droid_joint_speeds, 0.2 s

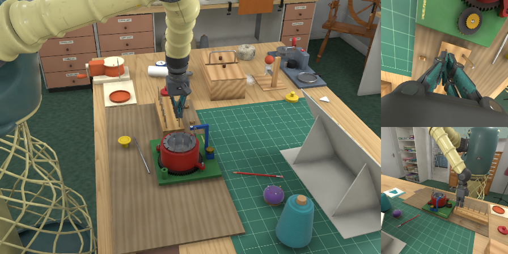R joints 115 24 35 113 -82 -42 -6, 648 -116 104, 0 0 -100, -98 18 0, 2. Torso joints 847. Base. Camera 218 -1276 919, 31 75 -58, 92 -38 0

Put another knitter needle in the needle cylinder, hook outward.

[0.00, 0.00, 0.00, 0.00, 0.00, 0.00, 0.00, 1.00, 0.000, 0.000, 0.000, 0.00]
